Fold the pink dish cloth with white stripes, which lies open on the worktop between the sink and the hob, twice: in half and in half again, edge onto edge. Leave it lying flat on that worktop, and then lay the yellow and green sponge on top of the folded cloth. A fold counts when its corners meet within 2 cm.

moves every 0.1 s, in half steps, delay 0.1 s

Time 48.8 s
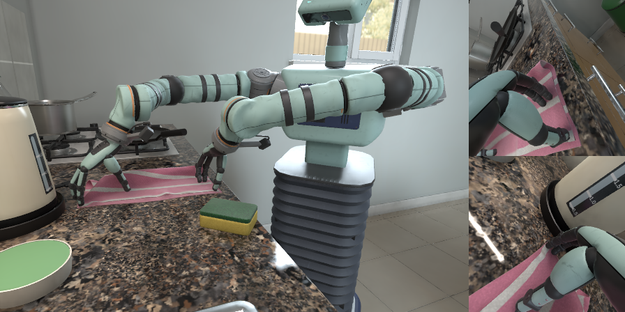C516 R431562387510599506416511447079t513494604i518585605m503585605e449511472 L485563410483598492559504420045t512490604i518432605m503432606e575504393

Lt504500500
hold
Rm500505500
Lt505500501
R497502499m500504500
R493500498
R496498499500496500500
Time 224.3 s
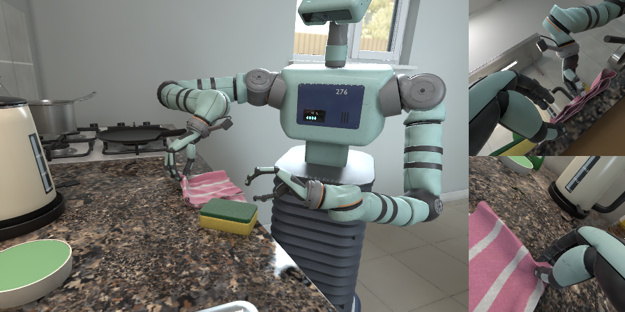C516 R468560410505598481412495452000t513535603i518548605m503547605e445516492 L512562399410542509542591496031t512482604i518439606m504439605e626580421

L478488509e486488477
L480490509e485490480
L485490507e488492483
L492492503e493494485
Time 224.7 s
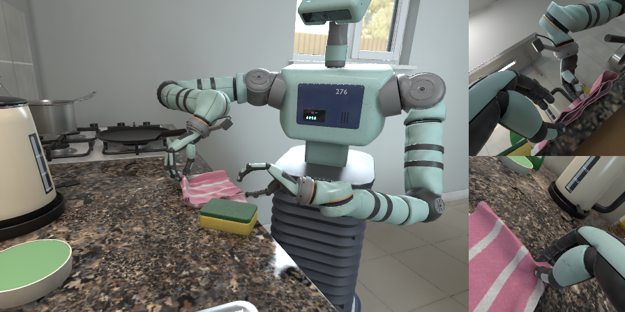C516 R468560410505598481412495452000t513535603i518548605m503547605e445516492 L507561401410543509542591496031t512482604i518439606m504439605e623578417

Le497494492
L501496502
hold
hold
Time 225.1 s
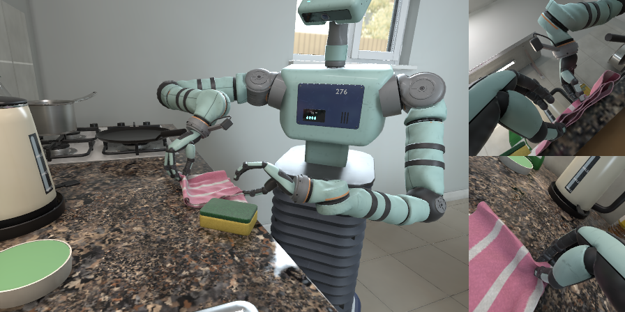C516 R468560410505598481412495452000t513535603i518548605m503547605e445516492 L505560401410543509542591496031t512482604i518439606m504439605e623576415

hold
L499494503
L493492504
L491490505
L491488503
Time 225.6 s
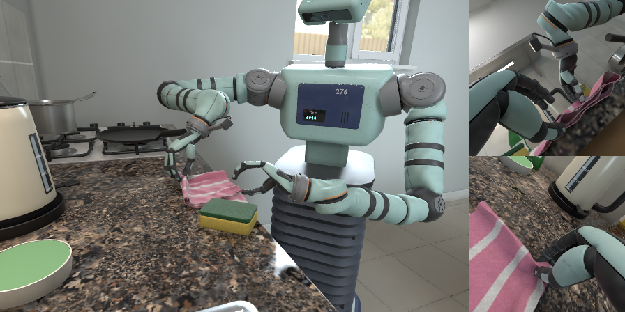C516 R468560410505598481412495452000t513535603i518548605m503547605e445516492 L504560402410543509542591496031t512482604i518439606m504439605e622576415

L491488499
L493488498
L494488496
L496490495
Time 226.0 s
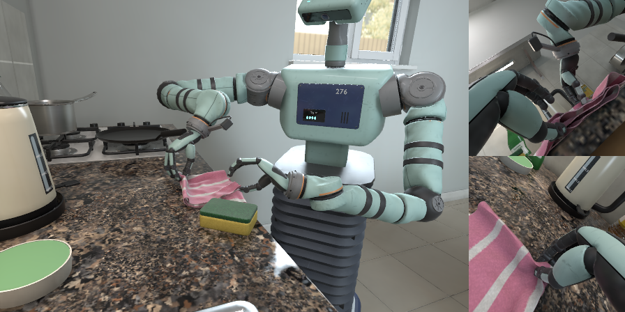C516 R468560410505598481412495452000t513535603i518548605m503547605e445516492 L502558402410542509542591496031t512482604i518439606m504439605e620575413

hold
L502496499
hold
L503496501
hold
L503494503
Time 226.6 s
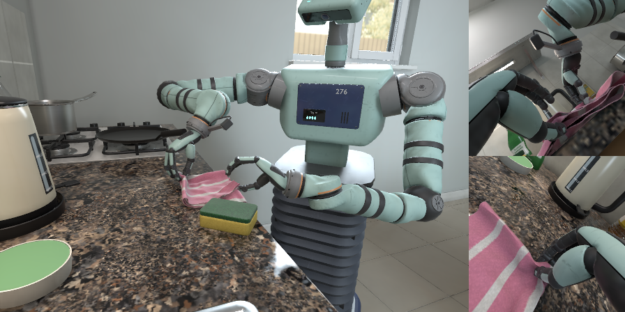C516 R468560410505598481412495452000t513535603i518548605m503547605e445516492 L501557401410543509542591496031t512482604i518439606m504439605e619574412

L504490505
L502488506
L502488506
L502490506
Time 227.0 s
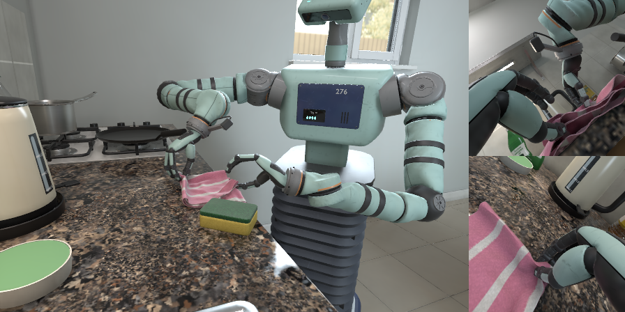C516 R468560410505598481412495452000t513535603i518548605m503547605e445516492 L501556402410543509542590496031t512482604i518439606m504439605e619574411

L503492503
hold
L503496501
hold
L503494501
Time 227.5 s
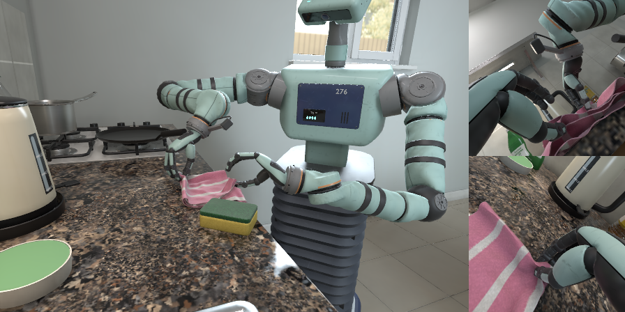C516 R468560410505598481412495452000t513535603i518548605m503547605e445516492 L501555402410543509542591496031t512482604i518439606m504439605e619573410

L503490503
L503488503
hold
hold
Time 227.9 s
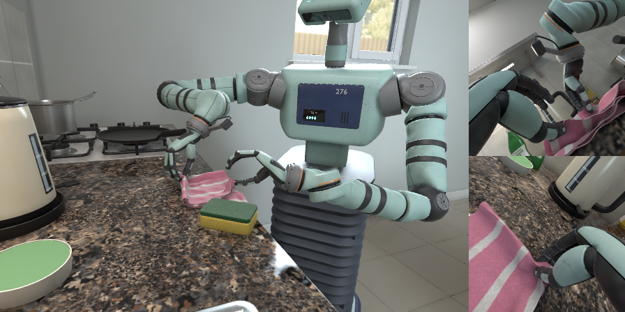C516 R468560410505598481412495452000t513535603i518548605m503547605e445516492 L501554402410543509542591496031t512482604i518439606m504439605e619573409

hold
hold
hold
L498498501498498488500e505476463
L496498501497494478500
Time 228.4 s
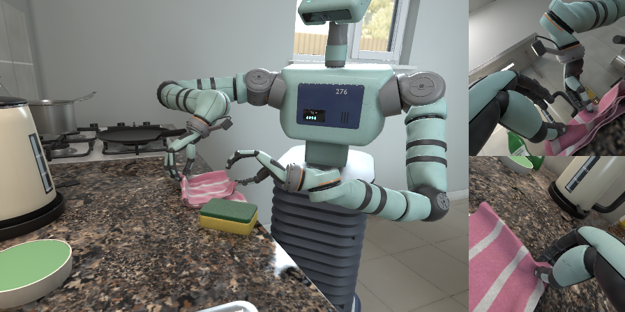C516 R468560410505598481412495452000t513535603i518548605m503547605e445516492 L501554402410543509542591496031t512482604i518439606m504439605e619572409

L497496499498492473500e486496496
L495496497499490471500
L494498496499490471500
L496502493498490469500
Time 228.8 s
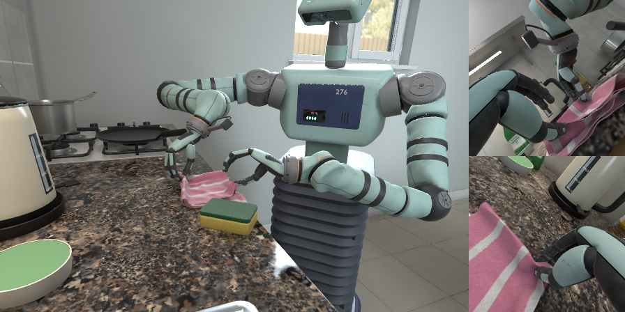C516 R468560410505598481412495452000t513535603i518548605m503547605e445516492 L499555401420559504559581497031t512482604i518439606m504439605e617571407

L496502493498490469500
L496500495501490470500
L495500497501490470500e472474478
L496498499501492470500e475458458
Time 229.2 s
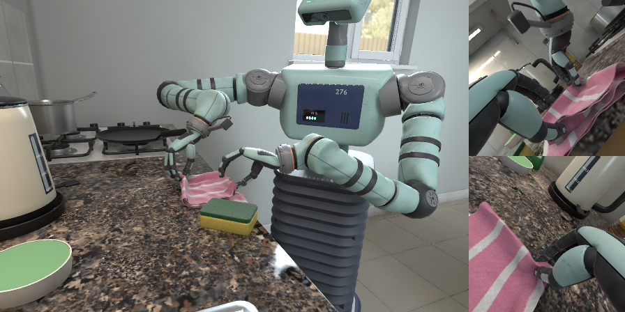C516 R468560410505598481412495452000t513535603i518548605m503547605e445516492 L498557400435576498576565502031t512482604i518439606m504439605e610569407

L499496498500494481500e487464462
L502496499
L503496501499500498500
hold
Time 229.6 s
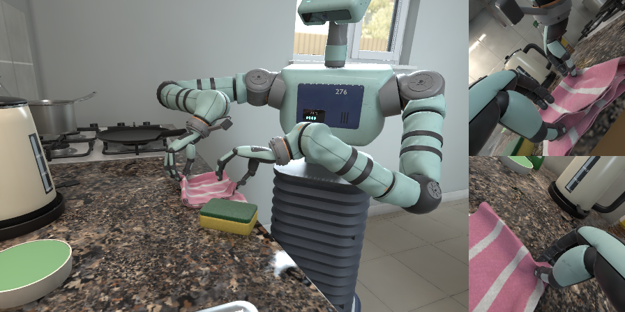C516 R468560410505598481412495452000t513535603i518548605m503547605e445516492 L498557399447585496584553506031t512482604i518439606m504439605e607563401

hold
hold
hold
L504500501501500497500t501499500i500502500m500501500
L506504500502500493500t501495499i500504499m500502499
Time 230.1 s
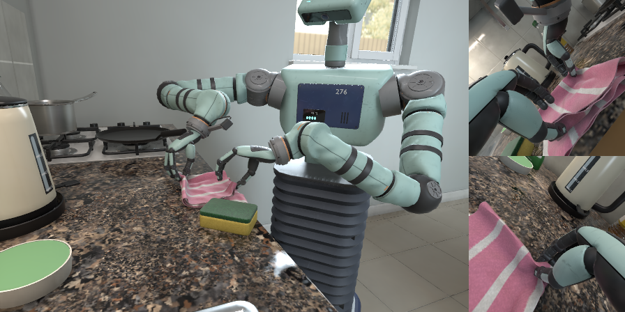C516 R468560410505598481412495452000t513535603i518548605m503547605e445516492 L498557399448585496585553506031t512482604i518439606m504439605e607563400

L506504500501500491500t500498500i500503500m500502500
L506504500499500492500t500496500i500505500m500505500
L506502500499500492500
L504500501t500497500i500505500m500505500
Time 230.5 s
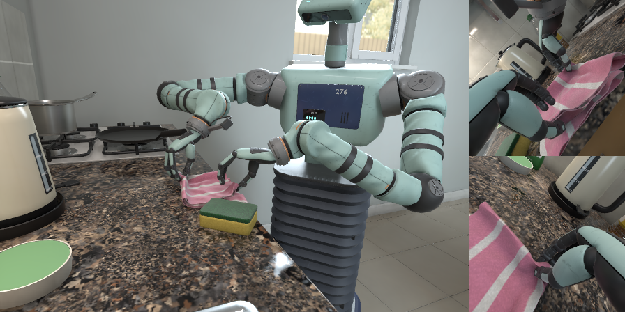C516 R468560410505598481412495452000t513535603i518548605m503547605e445516492 L499559399452588497588548506025t513479604i518442605m504441605e607561399

L506500500t500497500i500505500m500505500
L509500501t500497500i500505500m500505500
L509498501t500497500i500505500m500505500
L507498502t500497500i500506500m500505500
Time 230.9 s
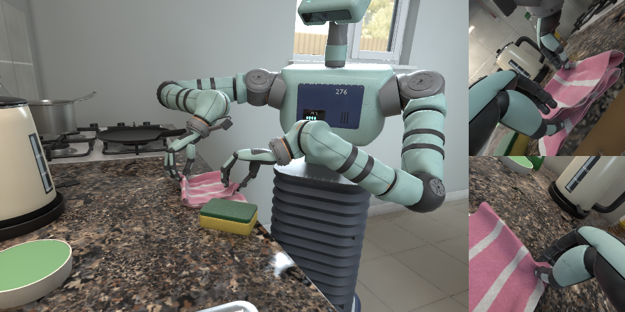C516 R468560410505598481412495452000t513535603i518548605m503547605e445516492 L500559399454589497589546506015t513476604i518449605m504448605e607561398

L507500502t500496500i500506500m500505500
L507500502t500496500i500506500m500505500
L506498500t500496500i500506499m500505500
Lt500496500i500506498m500505500
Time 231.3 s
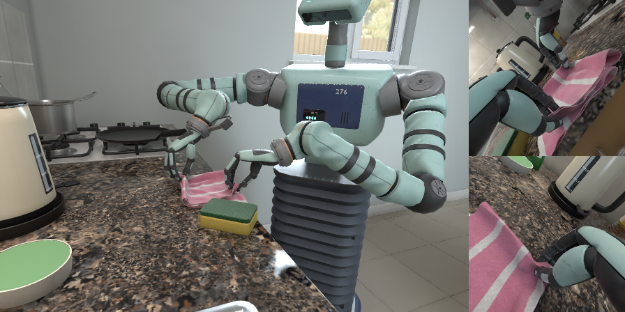C516 R468560410505598481412495452000t513535603i518548605m503547605e445516492 L501560399454589497589546506004t513471604i518455606m504454605e608562398

Lt500496500i500506498m500505500
Lt500495500m500506500
Lt500494500i499504499
Lt500495499i499501500m500502499
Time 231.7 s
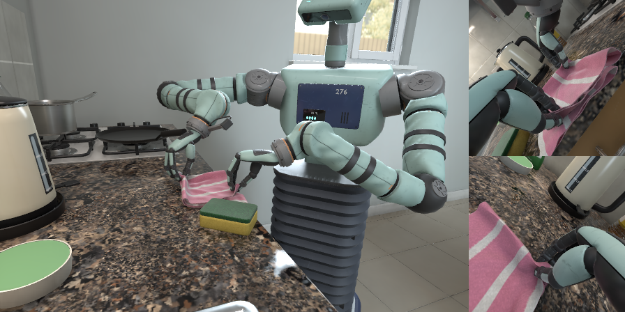C516 R468560410505598481412495452000t513535603i518548605m503547605e445516492 L501560399454589497589546506000t513471605i519459605m503459606e608562398

Lt501487496i498506497m500505497
Lt501481493i498512495m501507496
Lt502479492i498513494m501508496
hold
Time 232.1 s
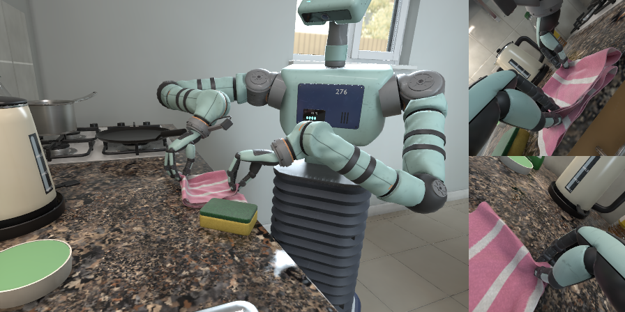C516 R468560410505598481412495452000t513535603i518548605m503547605e445516492 L501560399454589497589546506000t513469605i519458606m504460606e608562398

hold
hold
L504488499499500504500
L503478495499500511500
L503472491499500517500
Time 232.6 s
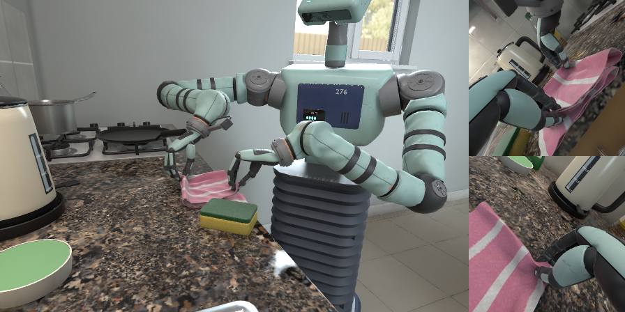C516 R468560410505598481412495452000t513535603i518548605m503547605e445516492 L501559399453588496588547506000t514469605i520458605m505461606e608562398

L503472489499500522500
L505478484498500526500
L509484482499500528500
L512492479497500528500e518532534
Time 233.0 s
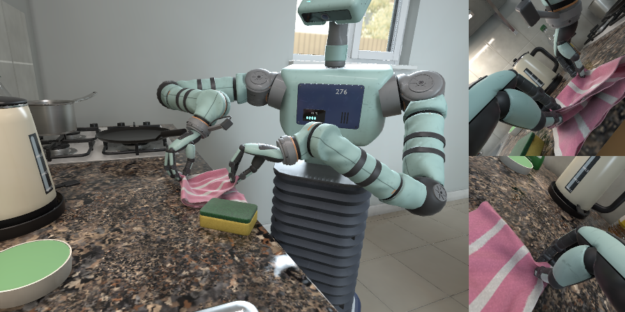C516 R468560410505598481412495452000t513535603i518548605m503547605e445516492 L500554396440580496580560506000t514469605i520458605m505461606e611565401

L513500481498500526500
L513506483498498526500
L515508487497498524500
L510506492
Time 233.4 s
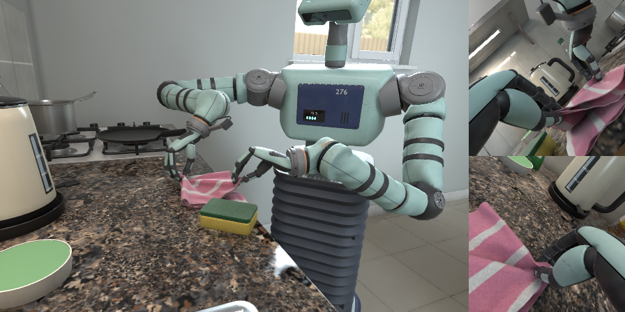C516 R468560410505598481412495452000t513535603i518548605m503547605e445516492 L502553391425566494566575505000t514469605i520458606m505461606e616571408

hold
L503498501501500502500
hold
hold
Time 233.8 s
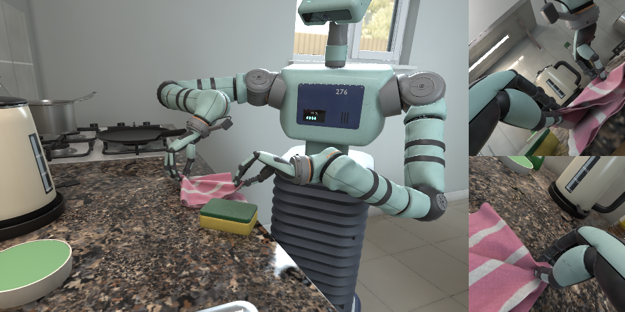C516 R468560410505598481412495452000t513535603i518548605m503547605e445516492 L503554390421562494561579505000t514469605i520458606m505461606e618572409

L506506500499506509500e514498491
L513514500498510520500
L514516498500508519500e534482468
L511516496501508516500e526480470
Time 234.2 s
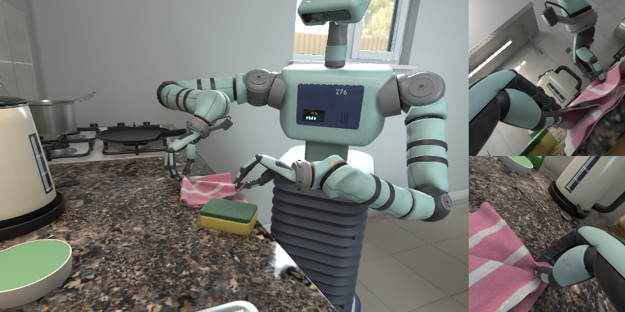C516 R468560410505598481412495452000t513535603i518548605m503547605e445516492 L504556390417556496556583502000t514469605i520458606m505461606e621572407

L509516497500506513500e511494490
L508514497501506510500e495516523
L507504502501508508500e488522533
hold
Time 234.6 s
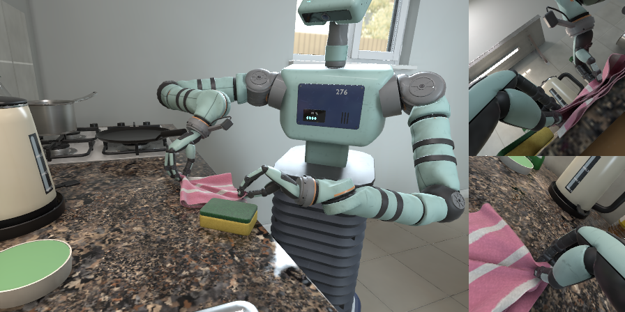C516 R468560410505598481412495452000t513535603i518548605m503547605e445516492 L505560389412548501548588500000t514469605i520458606m505461606e624571406

hold
hold
R497496499
R495496497t501506497i499494497m501499499
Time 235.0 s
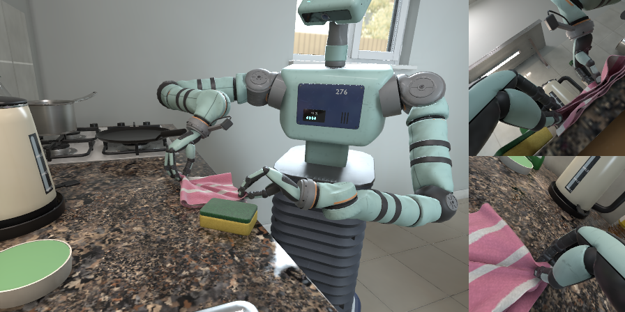C516 R468560410505598481412495452000t513535603i518548605m503547605e445516492 L506560389411546503546589499000t514469605i520458606m505461606e623573408

R497496499t500495500i499502499m501505500
Rt499488501i499508500m500509500
Rt499487502i500509501m500509501
Rt499489502m500505501
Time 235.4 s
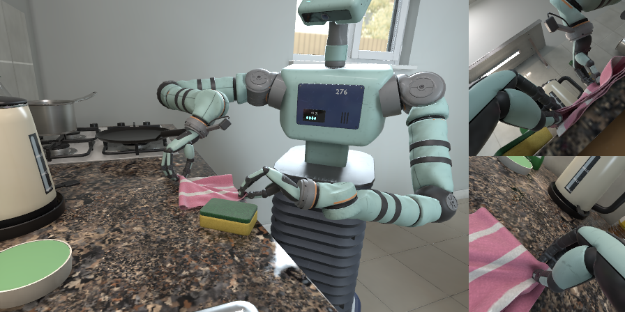C516 R467560409505598481412495452011t513528603i518552605m504553604e445516492 L506560390411546503546589499000t514469605i520458606m505461606e623573408

Rt500495501 L503498501
Rt500499500i500501500
R498490501m500501500 L501496504t500483494i496510496m499505497
R493482498 L500492506t499488496i497506497m499501498
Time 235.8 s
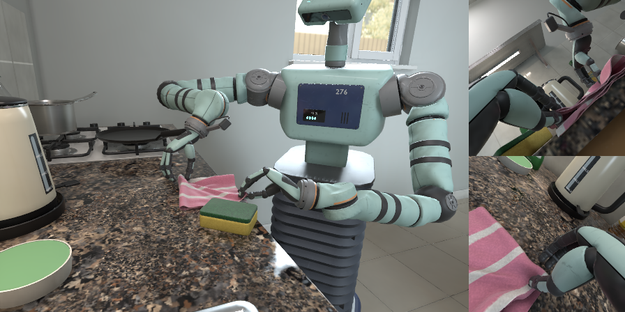C516 R467559409505598481412495452022t513522605i518557605m504556605e445516492 L506560390411546503546589499000t514469605i520458606m505461606e623573408

R493470498t500498500i500502500m500503500 L499490504t499499499i499496500m499492500
R496456499t500499500i500501500m500501500 L501492502t499502500i500491501m499491501
R499446498t500496500i500504500m500504500 L503492501t500500499i500492500m499491500
R502444499 L507490502t500501499i500490499
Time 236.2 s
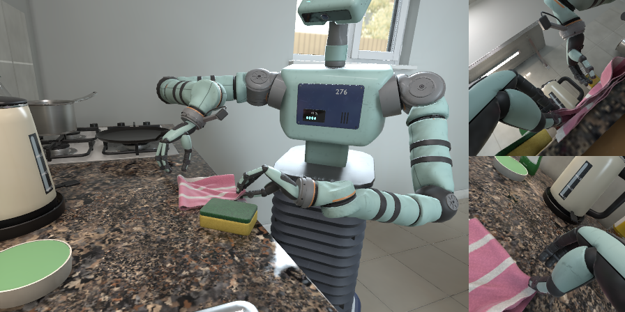C516 R465552409505598481412495452024t513521605i518558605m504558605e445512493 L505560390411546503546589499003t513470605i518455606m504454606e623572407

R503458501t500497500 L513492502t500502499i500493499m500496499
L520492504501504502500t500503500i500497499m500498500
L525494506501506502500t500505500i500497500m500495500
L530498509499508504500t500508500i500495500m500492500
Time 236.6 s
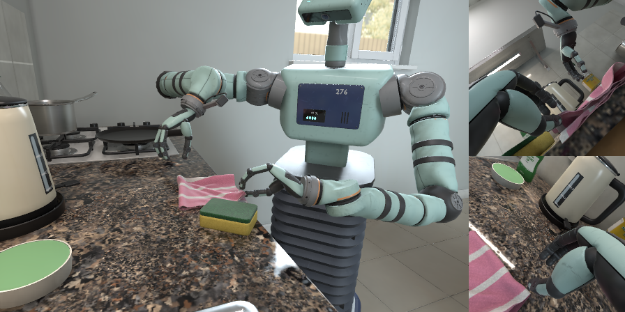C516 R465546409505598481412495452030t512518604i518561605m504561605e445508492 L508558391411545504545589498010t513471604i518448605m503450605e625572407

R503496501 L536502520499510504500
L539506527501510504500
L528504522501506504500
hold
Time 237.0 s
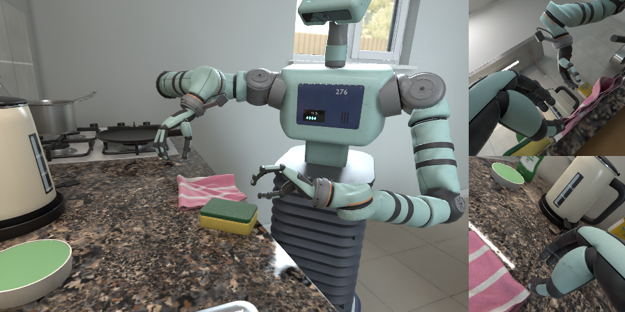C516 R465546409505598481412495452031t512518604i518561605m504561605e445508492 L514560394410543510543590496023t513478604i518443605m503442605e631575411

L503496503
hold
Rt500499500i500501500
R515500493505502503500t500497500i500503500m500502500
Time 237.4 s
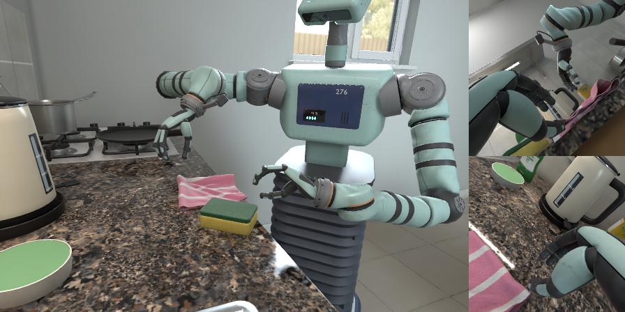C516 R465546409505598481412495452031t512518604i518561605m504561605e445508492 L516560396410542510542591495024t513479604i518443605m503442605e632575412

R532504483510502505500t500499500i500501500m500501500
R551510470515502506500t500495500i500504500m500504500
R563516460517502507500t500499500i500501500m500501500
R560532463515502508500t500494500i500505500m500506500
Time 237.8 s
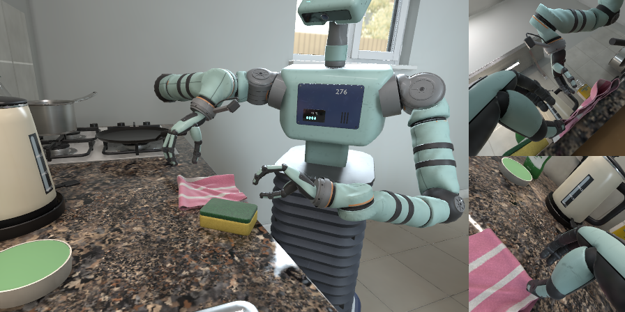C516 R473548404501599490412496453036t512515604i518564605m504564605e446510481 L516560396410542510542591495024t513479604i518443605m503442605e632575412

R546548474515504506500
R527552487509502503500m500504500
R510546499
R503534503500500500500
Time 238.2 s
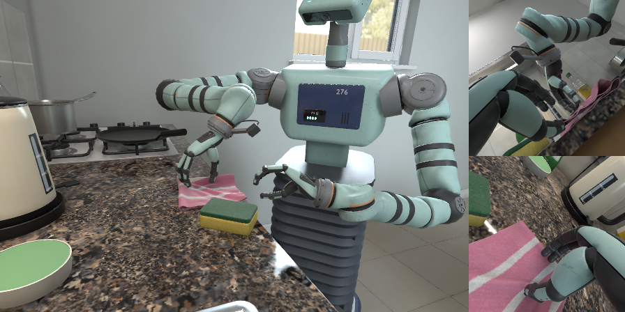C516 R481559399497600499411497454045t512511604i518568605m504569605e452514465 L516560395410542510542591496024t513479604i518443605m503442605e632575412

R501518502
R498506501e501516504
R494500500e500514506
R485500501
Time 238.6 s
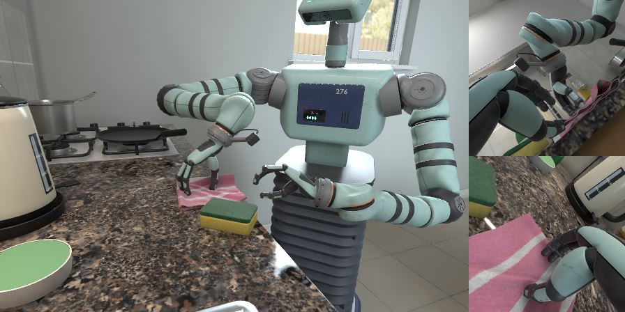C516 R480563399498600499411497454046t512509604i518568605m504569605e452518466 L516560396410542510542591495024t513479604i518443605m503442605e632575412

R477500501t501501500
R473500501
R472500499
R474500498t500502500
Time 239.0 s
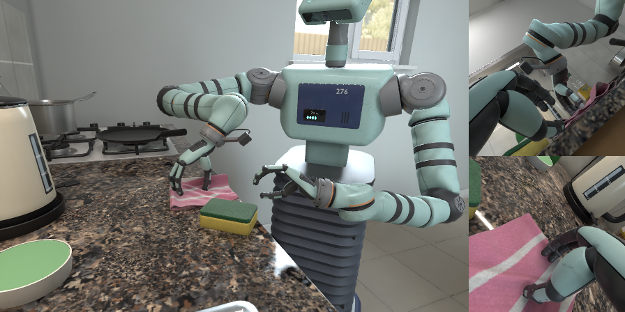C516 R476563399498600499411497454047t513509604i518568605m504568605e451519468 L516560396410542510542591495024t513479604i518443605m503442605e632575412

R472500499
R472500499
R475500500t500503500
R479500501
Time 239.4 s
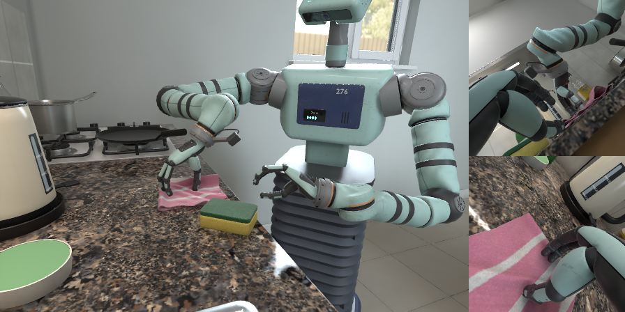C516 R470563398498600499411498454047t513509604i518568605m504568605e450519471 L516560396410542510542591495024t513479604i518443605m503442605e632575412

R483500499
R490496501
R496488501
R501476502t499502500
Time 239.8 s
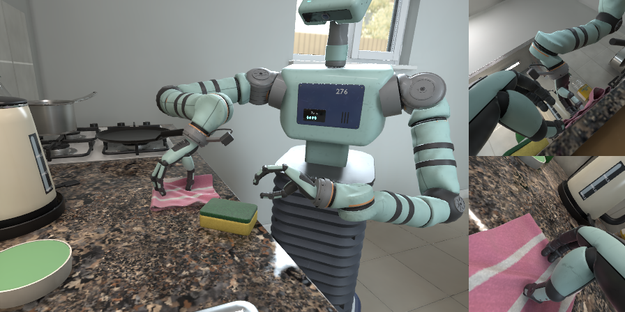C516 R467562398498600499411498454045t513511604i518568605m504568605e449519473 L516560396410542510542591495024t513479604i518443605m503442605e632575412

R503462501t499500500
R503456501
R503460501t500499500
R503472501
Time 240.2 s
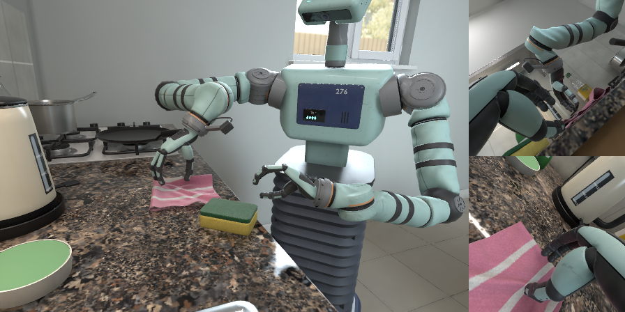C516 R467555398498600499411497454044t512511604i518568605m504569605e449515473 L516560396410542510542591495024t513479604i518443605m503442605e632575412

Rt500499500
hold
hold
R514496516500504500500t500501500i500499500m500499500
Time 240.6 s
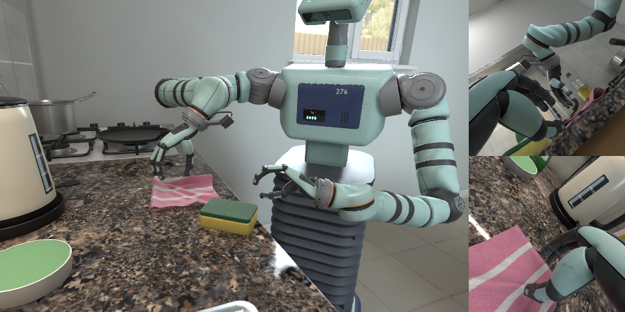C516 R467553398498600499411497454045t512511604i518568605m504569605e449513473 L516560396410542510542591495024t513479604i518443605m503442605e632575412

R527496531500510500500t500502500i500498500m500497500
R539494542500512500500t500505500i500497500m500498500
R548494549500512500500t500502500m500498500
R543502547502510499500t500503500i500497500m500498500
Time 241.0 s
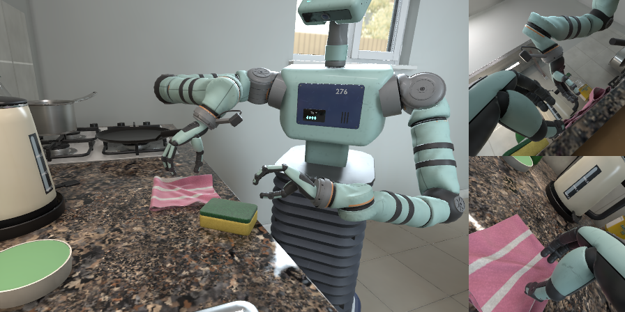C516 R473553405497600498408497461040t513513604i518566605m504567605e449510473 L516560396410542510542591495024t513479604i518443605m503442605e632575412

R533510537502508499500t501500500i500499500
R520514523502506499500t500499500m500499500e503490491
R508516510t500499500i500501500e501494496
R501516508
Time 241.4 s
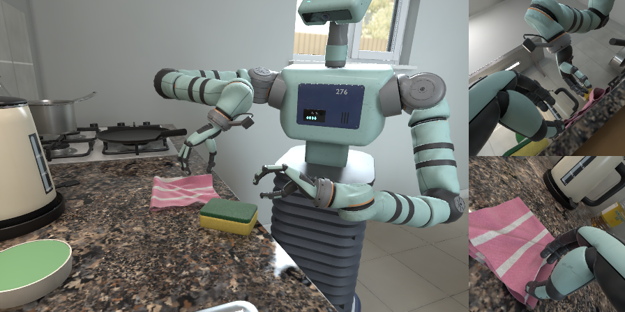C516 R479556411498600499406497465038t513514604i518564605m504565605e449506472 L516560396410542510542591495024t513479604i518443605m503442605e632575412

R499516511
R499516511
R497514511
R497512511
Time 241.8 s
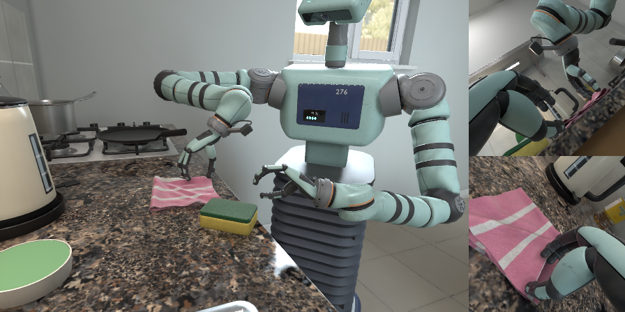C516 R478560413498600499406498465039t513513604i518565605m504565605e448508473 L516560396410542510542591495024t513479604i518443605m503442605e632575412

R499510511
R499506509
R500502506
R501500504
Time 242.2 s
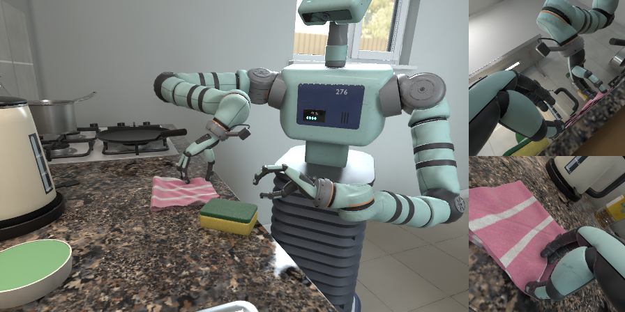C516 R477562415498600499406498465039t513514604i518565605m504565605e448509475 L516560396410542510542591495024t513479604i518443605m503442605e632575412

hold
R501492502
R501480502
R501462502
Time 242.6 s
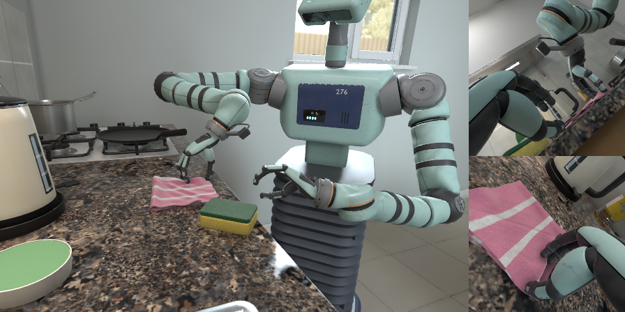C516 R477562415498600499406498465039t513514604i518565605m504565605e448509476 L516560396410542510542591495024t513479604i518443605m503442605e632575412

R503450501
R504464501
hold
hold
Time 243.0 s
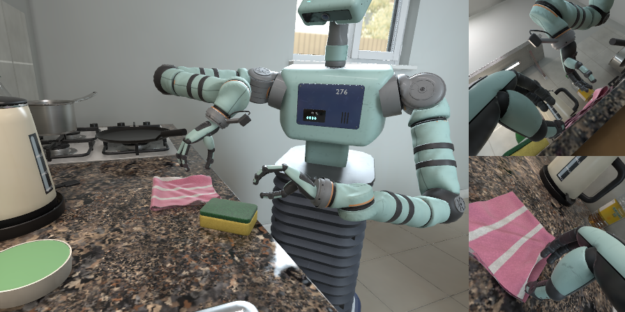C516 R477554415498600499406498465039t513514604i518565605m504565605e448503476 L516560396410542510542591495024t513479604i518443605m503442605e632575412

hold
hold
R492496494 L516488503499498492500t500502500i500498500m500499500
R483496487501502502500 L532478502499496484500t500503500i500497500m500497500
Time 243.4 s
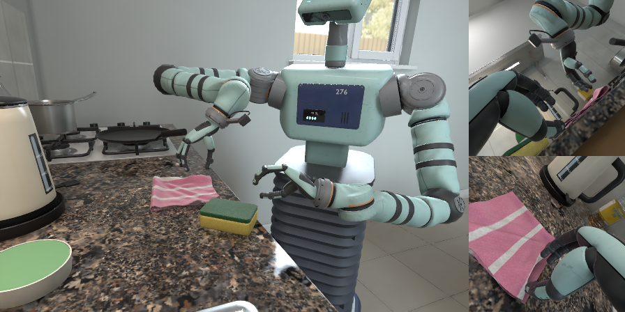C516 R477554415498600499406498465039t513514604i518565605m504565605e448503476 L516560396410542510542591495024t513479604i518443605m503442605e632575412

R475500481501504502500 L548468499498494482500t500503500i500497500e571420409
R472504480500504500500 L559458495498496482500t500503500i500497500e572418426
R481508487 L567446486500496481500t500503500m500498500e557458475
R493512498498502501500 L566440478500494481500t500503500i500497500m500498500e540492508
